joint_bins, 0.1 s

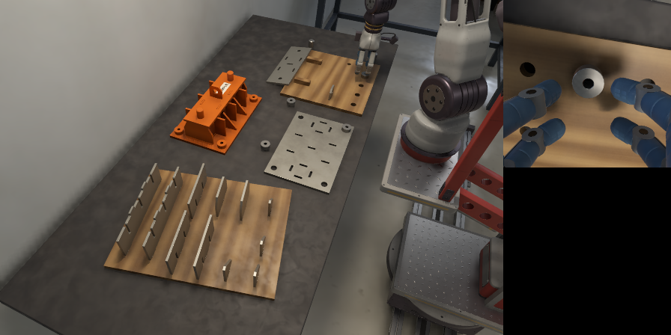R joints 46 17 132 0 31 -147, 564 -283 51, 0 0 -100, -18 98 0, 39, tips 18 -28 147, 18 27 147, -18 28 146, -18 -27 147. Torso joints 380. Base. Camera 469 967 840, 27 -60 -75, -92 -40 0

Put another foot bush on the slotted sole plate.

128 131 129 128 125 128 78 128 128 128 128 128 128 128 128 128 128 128 128 128 128 128 128
